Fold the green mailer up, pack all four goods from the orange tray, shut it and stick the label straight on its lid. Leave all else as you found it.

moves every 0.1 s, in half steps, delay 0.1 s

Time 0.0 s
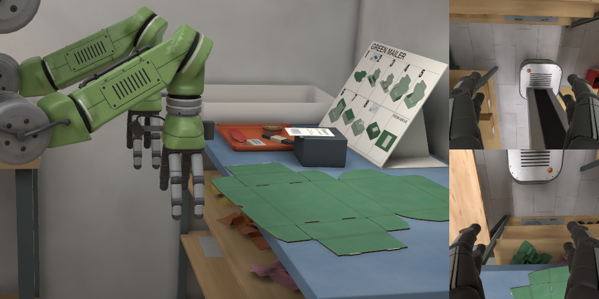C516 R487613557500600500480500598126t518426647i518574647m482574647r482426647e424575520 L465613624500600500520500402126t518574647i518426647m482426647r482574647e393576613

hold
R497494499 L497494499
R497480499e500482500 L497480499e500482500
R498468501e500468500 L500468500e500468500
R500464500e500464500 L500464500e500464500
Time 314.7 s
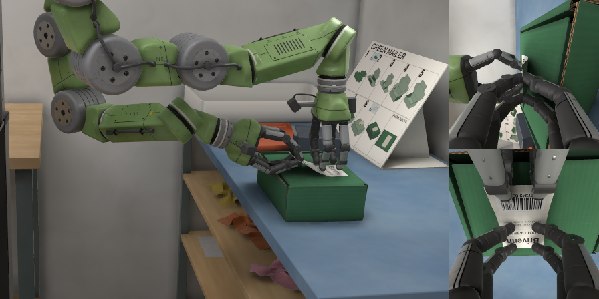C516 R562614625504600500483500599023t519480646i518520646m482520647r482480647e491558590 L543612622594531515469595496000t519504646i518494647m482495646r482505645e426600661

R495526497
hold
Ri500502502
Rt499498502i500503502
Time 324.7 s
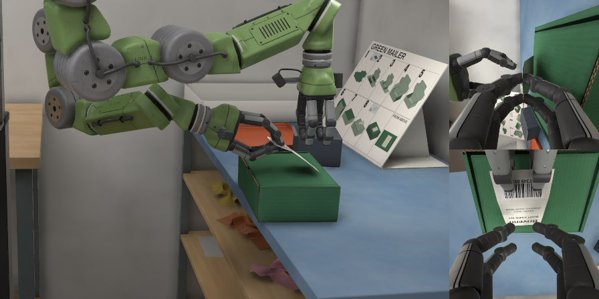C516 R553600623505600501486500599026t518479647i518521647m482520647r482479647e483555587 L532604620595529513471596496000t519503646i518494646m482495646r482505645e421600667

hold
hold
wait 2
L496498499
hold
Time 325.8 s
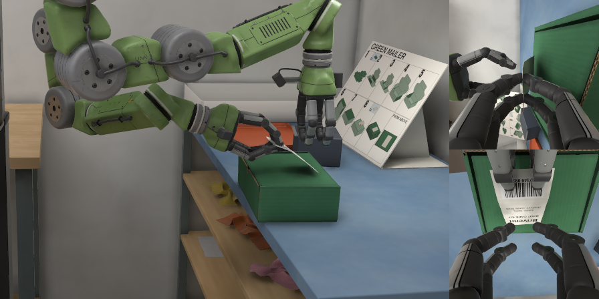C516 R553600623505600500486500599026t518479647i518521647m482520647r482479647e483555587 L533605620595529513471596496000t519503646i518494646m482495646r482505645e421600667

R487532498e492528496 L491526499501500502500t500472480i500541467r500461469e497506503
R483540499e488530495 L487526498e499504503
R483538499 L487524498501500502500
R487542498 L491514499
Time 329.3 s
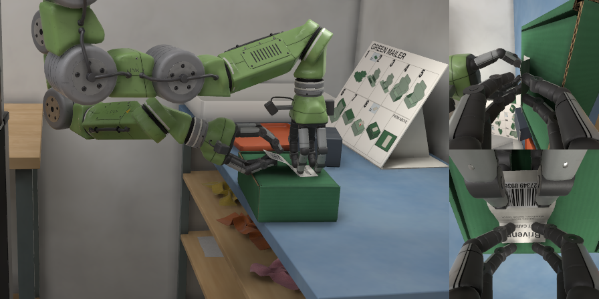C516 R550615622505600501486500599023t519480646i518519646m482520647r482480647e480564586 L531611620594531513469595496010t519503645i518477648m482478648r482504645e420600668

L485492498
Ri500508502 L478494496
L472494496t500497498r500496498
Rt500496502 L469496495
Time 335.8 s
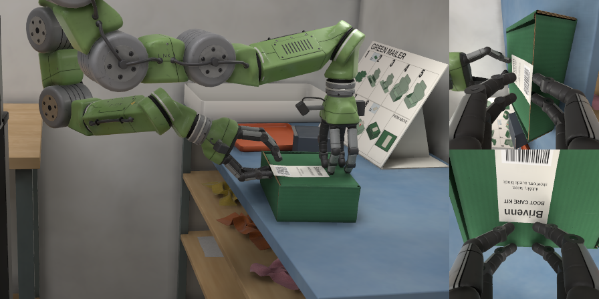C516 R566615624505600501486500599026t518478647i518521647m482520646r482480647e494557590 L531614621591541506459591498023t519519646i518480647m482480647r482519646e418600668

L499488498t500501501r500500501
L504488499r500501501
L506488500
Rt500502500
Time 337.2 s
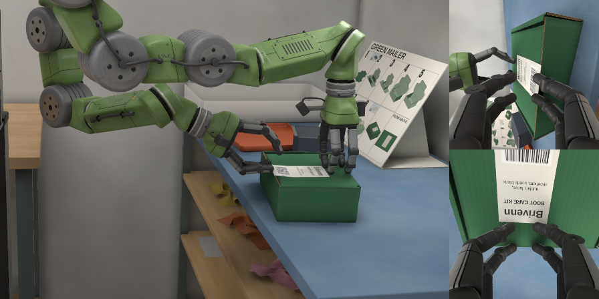C516 R566615624505600502486499599025t518479646i518521646m482520646r482480647e494557590 L531611621591541506459591498024t519520647i518480647m482480647r482520647e418599668

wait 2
L494504500
L485508498
L487520500
L497530499
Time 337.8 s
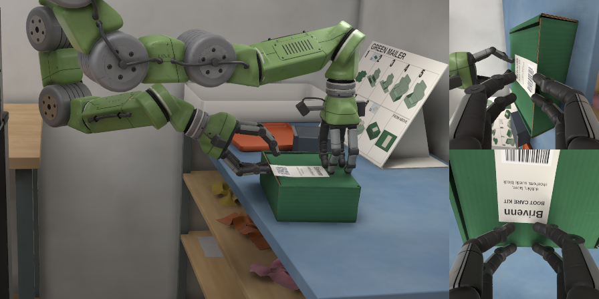C516 R566615624505600501486499599025t518479646i518521646m482520646r482480647e494557590 L529613621591541506459591498024t519520647i518480647m482480647r482520647e417599669

L508524500
R492528496t499503500 L513512500
R489528497 L513506500
R486528496 L510502499
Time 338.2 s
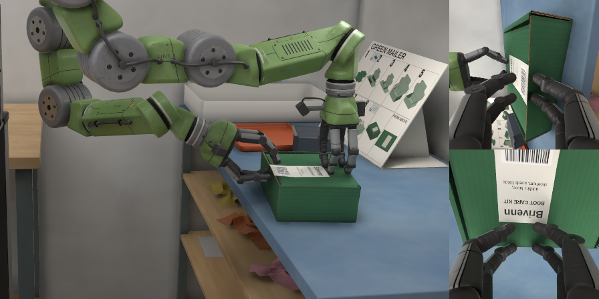C516 R566615624505600501487499599025t518480646i518521646m482520646r482480647e494557590 L531617621591541506459591498024t519520647i518480647m482480647r482520646e418600669

R484528497t500502500
hold
R489528497 L506500500
hold
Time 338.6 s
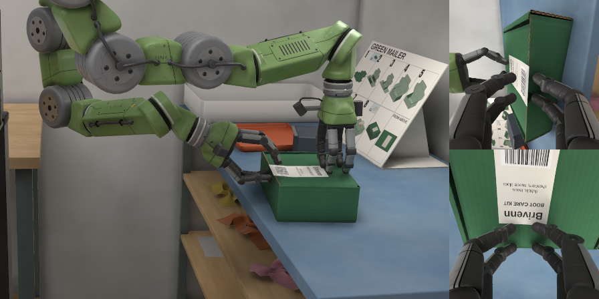C516 R565615624505600501487499599023t517481646i518520646m482520646r482480647e493558590 L531617621591541506459591498024t519520647i518480647m482480647r482520646e418600668

Rt501500501
Rt502500501i500504503 L506500500499500498500
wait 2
Rt502499500 L506496500
L504492499
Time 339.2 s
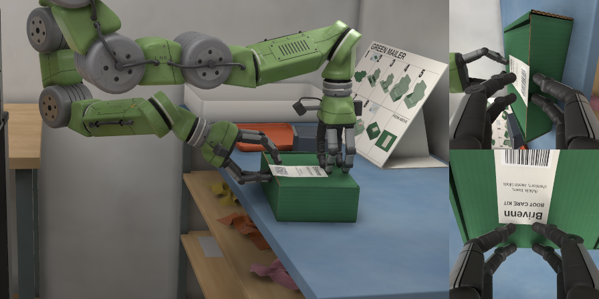C516 R565615624505600501486499599023t518481647i518519647m482520646r482480647e493558590 L531617621591541507459591498024t519520647i518480647m482480647r482520646e418600668

Ri500505502 L504490499
L504490499r500497500
Rt502499501i500506503 L504488499
Rt502499501i500506503 L504486499r500494499
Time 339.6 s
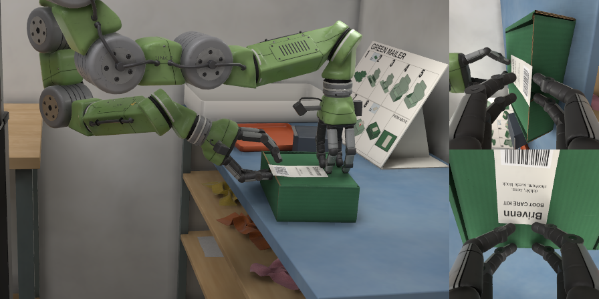C516 R565615624505600501486499599023t518480646i518519646m482520646r482480647e493558590 L531615621591541506459591498024t519520647i518480647m482480647r482525648e418600668

Ri500506503 L504488501r500492498
Rt502498501 L506488500
Ri500507503 L506488500r500488497
L508486500r500486497
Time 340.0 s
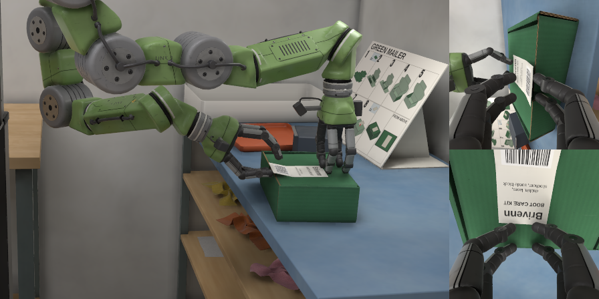C516 R565615624505600501486499599023t518481646i518519646m482520646r482480647e493558590 L531613621591541506459591497025t519521647i518480647m482480647r482527648e418599668

L510490499r500494498
Rt503497501 L511490501t500496499r500502500
Ri500508503 Lt500494498
Lt500491498r500504501
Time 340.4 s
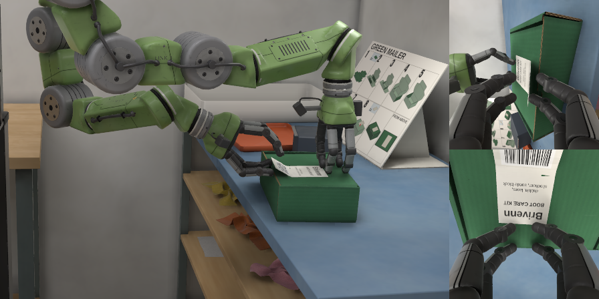C516 R565615624505600501486499599023t518481646i518519646m482520646r482480647e493558590 L532612621591542506458591498030t519526648i518480647m482480647r482517646e419599668

L508496500t500490498
Lt500489498
Rt502496501 L508496500499500498500t500488497
L506496500499506498500t500487497
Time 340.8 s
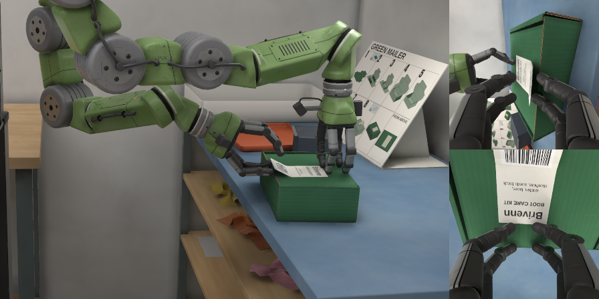C516 R565615624505600501486499599023t519480646i518520646m482520646r482480647e493558590 L532612621591542506458591498029t519525648i518480647m482480647r482520647e419599668

Ri500509503 L506494500499514496500t500486496
Ri500509504 L504494501499520498500
Rt502496502 L505492503500520500500t500488497
L503496501501514502500t500501501
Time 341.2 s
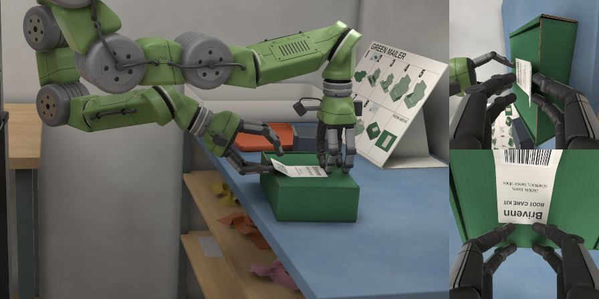C516 R565615624505600501486499599023t519480646i518519646m482520646r482480647e493558590 L532611621591542496458591502017t519513644i518480647m482480647r482520647e415598669

Ri500510504 Lt500507502
Lt500508502
Lt500505501
Rt502495502
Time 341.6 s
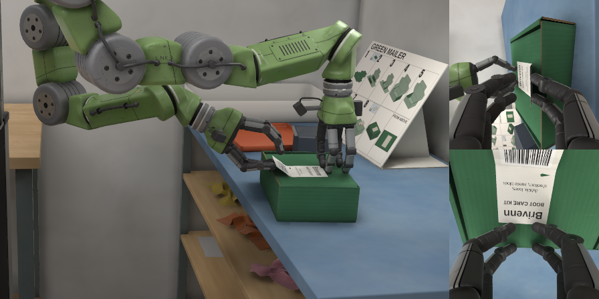C516 R565615624505600501486499599023t519480646i518519646m482520646r482480647e493558590 L532611621590543492457590504022t519518646i518480647m482480647r482520647e414598669

Ri500511504
L498500501
hold
hold
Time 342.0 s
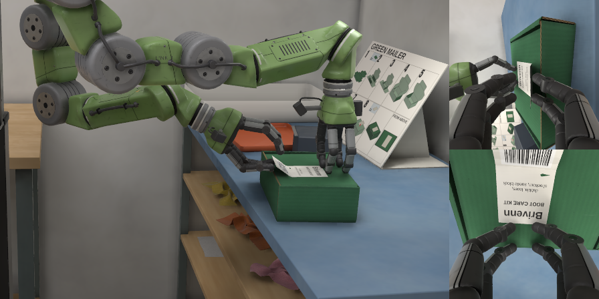C516 R565615624505600501486499599023t519480647i518520646m482520646r482480647e493558590 L532611621590543492457590504023t519519646i518480647m482480647r482520647e414598670

Ri500512504 L499500498
Rt502494502
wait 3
Ri500513504
hold
Rt502493502
hold
L502500499501498502500
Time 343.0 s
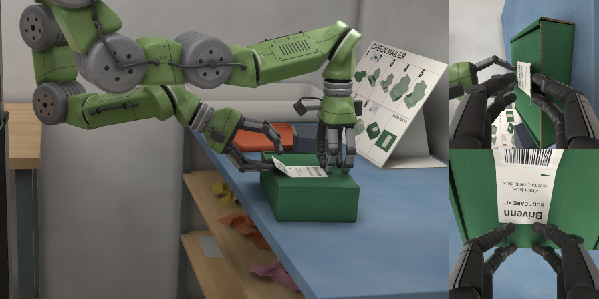C516 R565615624505600501486499599023t519480647i518520646m482520646r482480647e493558590 L532611621590543492458590504023t519519646i518480647m482480647r482520647e414598670

Ri500514504 L508498500499492504500
L512496498500486508500
L514498498500484513500
Rt501492502 L514498498500486515500
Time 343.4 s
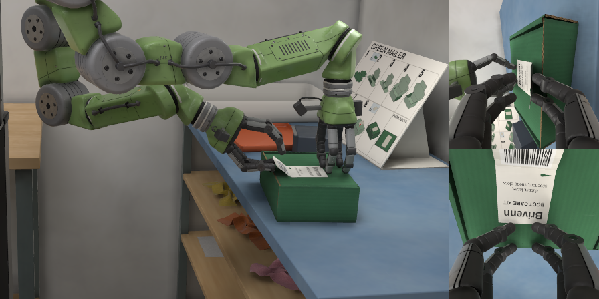C516 R565615624505600501486499599023t519480647i518520646m482520646r482480647e493558590 L534611621589546498454589501023t519519646i518480647m482480647r482520647e419599666

Ri500515504 L515498500500486513500
L513498500500488508500
hold
hold
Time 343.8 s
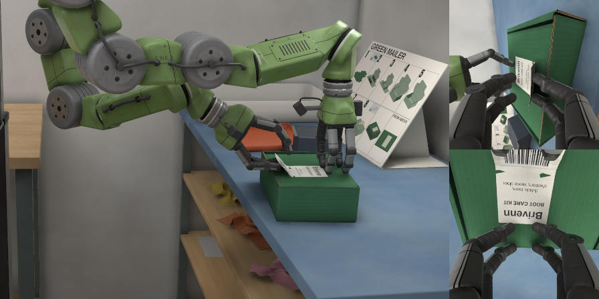C516 R565615624505600501486499599023t518480646i518520646m482520646r482480647e493558590 L536611621585553506447585497023t519519646i518480647m482480647r482520647e424598662

hold
Ri500516504 L502500499t500496500i500505500m500505500r500495500
L504502499499500498500
Lt500496500i500505500m500505500r500495500
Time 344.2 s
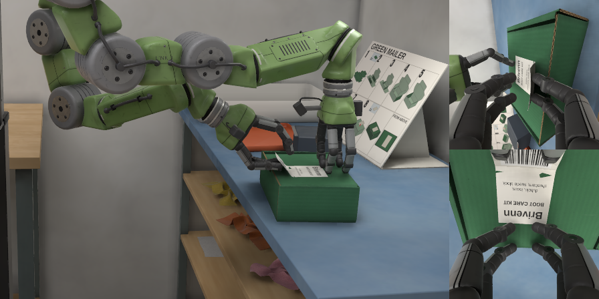C516 R565615624505600501486499599023t518480646i518520646m482520646r482480647e493558590 L536611621585553506447585497020t519518646i518482647m482482647r482518647e424598662

L500500500501500497500t500496500i500505500m500505500r500495500
Ri500517504 L500496500501500496500t500496500i500505500m500505500r500495500
L500494500500500492500t500496500i500505500m500505500r500495500
L502492499501500489500t500496500i500506500m500506500r500495500
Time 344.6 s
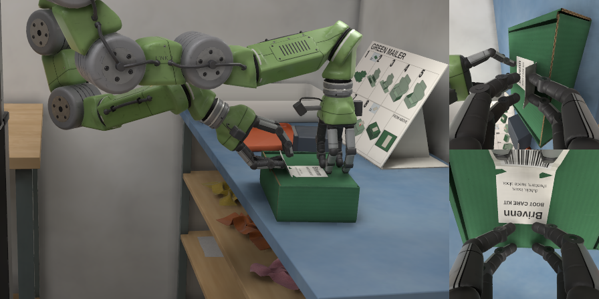C516 R565615624505600501486499599023t518480646i518520646m482520646r482480647e493558590 L537610621586550506450586497009t519513646i518488647m482488647r482512647e424599663

Rt501492502 L502490499502500487500t500496500i500506500m500506500r500495500
L501488497500500487500t500496500i500506500m500506500r500495500
Ri500518504 L502488499500500487500t500496501r500495500
L502488499500500487500t500496501
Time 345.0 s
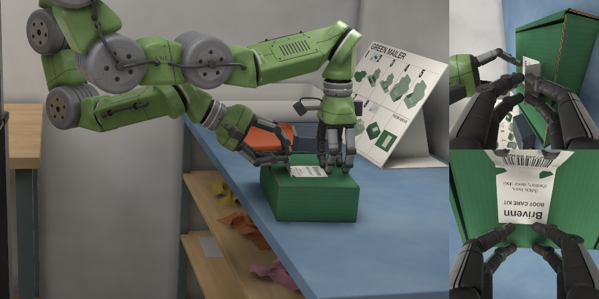C516 R565615624505600501486499599023t518480646i518520646m482520646r482480647e493558590 L537608621590543506457590497000t519508646i518494647m482493647r482508647e422599664

L502488499500500487500t500493497i500511495m500512495r500489495
L500492500501500491500t500482490i500527484m500527484r500473484
Lt500479487i500531480m500531480r500468480
L500500500t500469478i500543464m500544464r500456464
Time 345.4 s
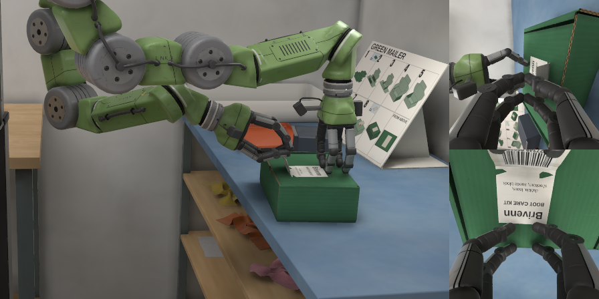C516 R565615624505600502486499599024t518480646i518520646m482520646r482480647e493558590 L538606621593536507464593498000t519505646i518495647m482495647r482505647e421599665

Ri500519504 Lm500543464
Lt500470479i500542465m500542465r500458465
L487500500499500503500t500479487i500533477m500533477r500467477
L474500498499500504500t500496496i500511493m500511493r500490493
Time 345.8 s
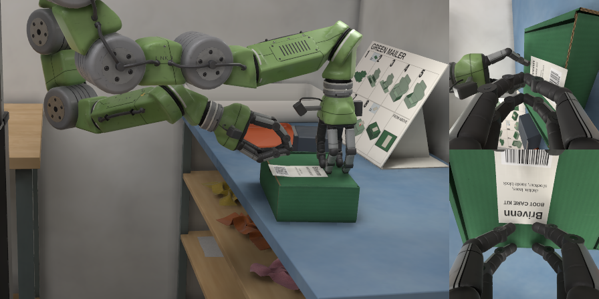C516 R565615624505600502486499599024t518480646i518520646m482520646r482480647e493558590 L537606621593536507464593498000t519504645i518495646m482495647r482504646e421599665

Ri500519504 L468500498500500506500t500508501i500493500m500493500r500507500
L470502499500500506500t500509501i500491500m500491500r500509500
L474506498500500506500i500491501
L480512498500500508500
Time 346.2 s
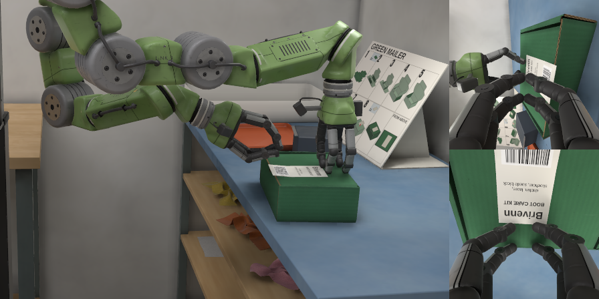C516 R565615624505600501486499599024t518480646i518520646m482520646r482480647e493558590 L531606621591540506460592498006t519512646i518490646m482490646r482510646e419599668

Ri500520504 L489518497500500513500
L496524499499500517500
L503526501499500517500
L509522501498500515500
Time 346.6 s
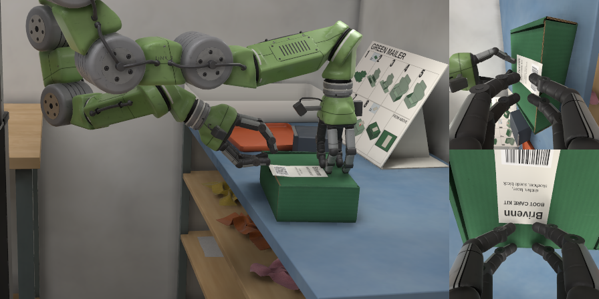C516 R565615624505600501486499599024t518480646i518520646m482520646r482480647e493558590 L529610621587548506452588497012t519514647i518486647m482486647r482514646e419598667

L515510502498500513500
Ri500520505 L519500500499500511500
Rr500499500 L519496500500500508500
Rt501491502 L519496500500500506500
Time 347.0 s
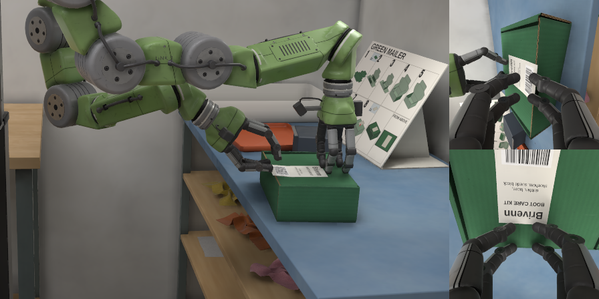C516 R565615624505600501486499599024t518480646i518520646m482520646r482480647e493558590 L532613621583556506444583497012t519514647i518486647m482486647r482514646e423598664

L519496500499500504500
L515498502499500504500
Ri500521505 L513500500
L511500501
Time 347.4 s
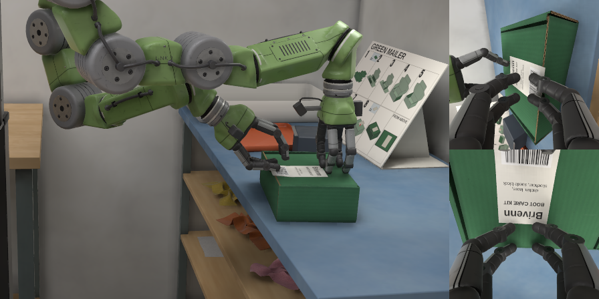C516 R565615624505600502486499599024t518480646i518520646m482520646r482479646e493558590 L535612621581558505442581496012t519514647i518486647m482486647r482514646e426598661

hold
hold
hold
Rt501492502 L481498500501506496500
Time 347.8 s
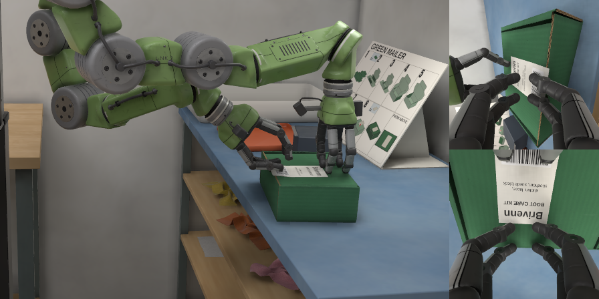C516 R565615624505600502486499599024t518480646i518520646m482520646r482479646e493558590 L536612621581559505442581496012t519514647i518486647m482486647r482514646e426598661

L462498499501512489500
L456504499500514485500
Rt501493503i500522505 L462512499500514485500
L477522499501514489500
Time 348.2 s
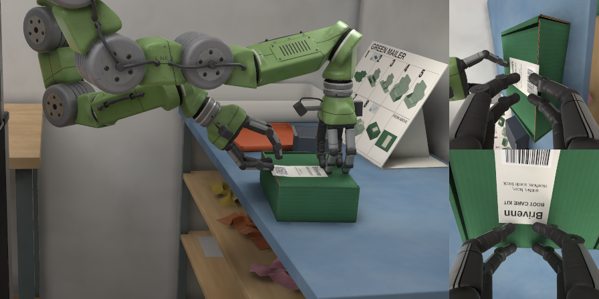C516 R565615624505600502486499599025t518479646i518520646m482520646r482479646e493558590 L530612621585553499447585501012t519514647i518486647m482486647r482514646e417598668

L492530500500514492500
L507524502
L513510502499504498500
L513498500
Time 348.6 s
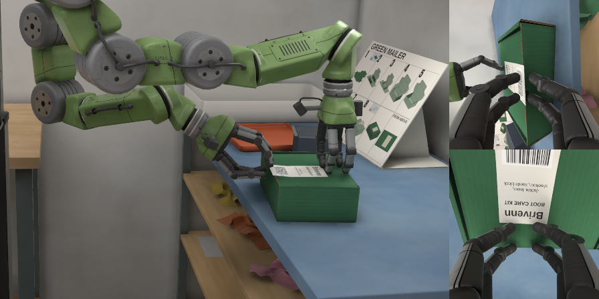C516 R565615624505600501486499599024t518480647i518521647m482520646r482479646e493558590 L529617621587548493452587504012t519514647i518486647m482486647r482514646e413598671

L508492500
L506488498501500502500
L504488499499500504500
Rt501493502 L504488501500500506500
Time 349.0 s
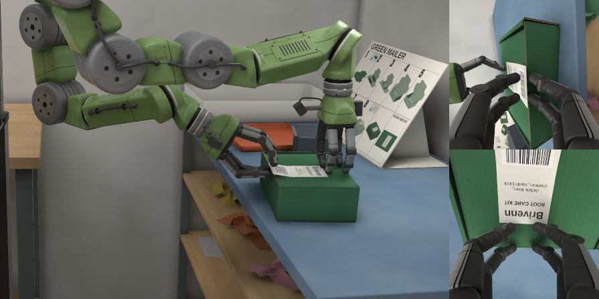C516 R565615624505600501486499599024t518480647i518521647m482520646r482479646e493558590 L530615621587549492451587505012t519514647i518486647m482486647r482514646e414598669

L504488501
L506488500501498504500
L508490500500496506500
L513492500500492508500
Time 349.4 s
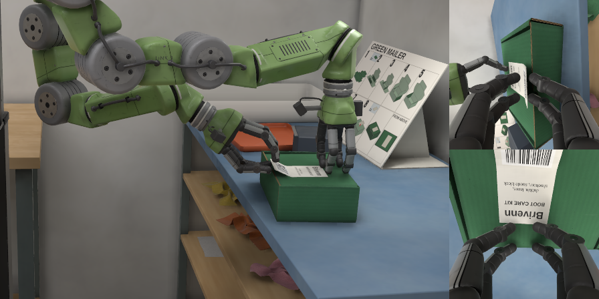C516 R565615624505600501486499599024t518480647i518521647m482520646r482479646e493558590 L531613621585552493448585505012t519514647i518486647m482486647r482514646e417598667

Rt501493501 L517496501500488508500
L518498498500486508500
L516500499500484506500
L515500500500486506500
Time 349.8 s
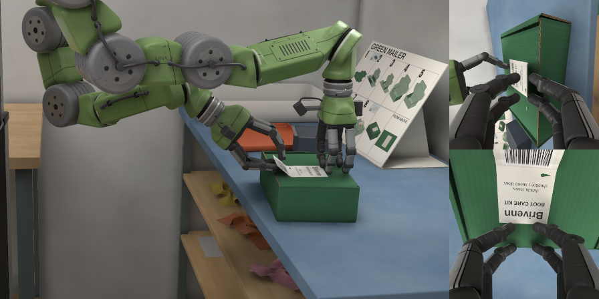C516 R565615624505600502486499599026t519479646i518521647m482520646r482479646e493558590 L534612621582557500443582500012t519514647i518486647m482486647r482514646e423598663

L513498500501490504500
L507498502501494502500
hold
Rt501495502
